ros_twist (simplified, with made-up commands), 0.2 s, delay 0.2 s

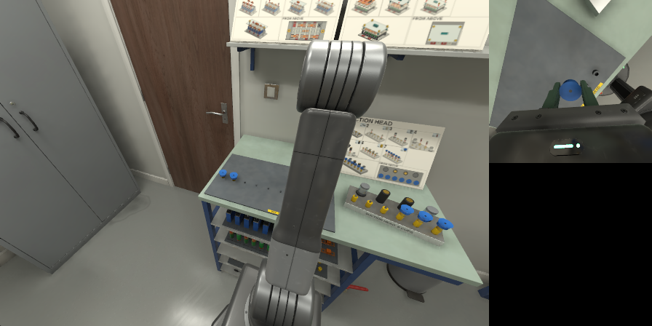R 525 -42 1026, 0 1 -100, -81 -59 0, 38. Base. Camera -89 31 1533, 73 28 -63, 36 -93 0

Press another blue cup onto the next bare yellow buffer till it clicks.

twist: {linear: {x: 0.006, y: -0.245, z: -0.002}, angular: {x: 0.00, y: 0.00, z: -0.11}}
gripper: {position: 0.029}
cmd_vel: {linear: {x: 0.000, y: 0.000}, angular: {z: 0.00}}
